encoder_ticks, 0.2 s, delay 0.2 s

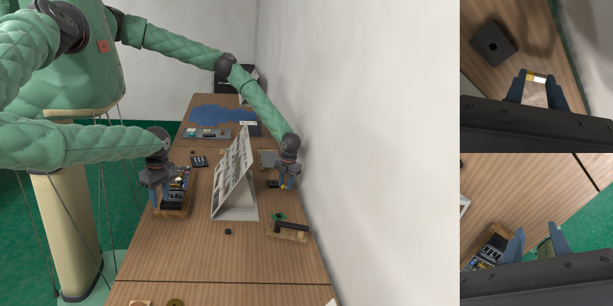R joints 40 79 -82 139 -129 71 -81, 396 -359 184, 0 0 -100, -54 -84 0, 40. L joints 73 11 -113 60 -92 59 -76, 877 -12 43, 0 0 -100, 77 -64 0, 33. Torso joints 933. Base. Camera 603 -1183 745, 2 91 -42, 100 0 3
2507,2945,1116,3624,582,2860,1123,40,2884,2174,759,2734,997,2716,1180,33,933,0,0,2048

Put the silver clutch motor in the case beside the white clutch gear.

2506,2945,1116,3624,582,2860,1123,40,2974,2243,757,2906,996,2757,1281,0,933,0,0,2048
